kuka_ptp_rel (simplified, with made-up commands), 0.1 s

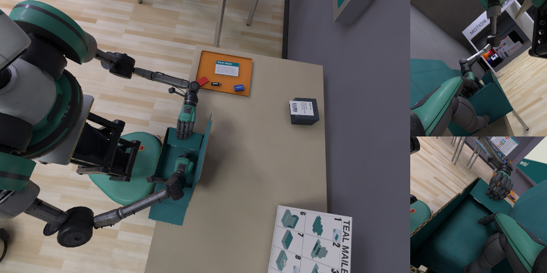R joints 33 25 -44 82 70 -67 -61, 450 -46 795, 1 3 -100, 3 100 3, 96, tips 15 -12 122, 23 104 125, 6 108 125, -10 41 66, -21 39 59. L joints 18 21 -11 70 101 -88 -98, 418 111 830, -3 -66 -75, 3 75 -66, 54, tips 15 -13 124, 21 -82 125, 4 -82 125, -12 -81 121, -28 -83 109. Torso joints 318. Base. Camera 538 -208 1756, -1 33 -94, 98 17 5

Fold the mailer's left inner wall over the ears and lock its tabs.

L: PTP_REL {A1 -0.02, A2 0.55, A3 -0.91, A4 1.73, A5 -1.89, A6 1.01, A7 1.85}
L: GRIP(51.5)
L: SET_index({index_x 1.0, index_y 0.4, index_z 1.1})
L: SET_middle({middle_x -0.3, middle_y 1.4, middle_z -0.1})
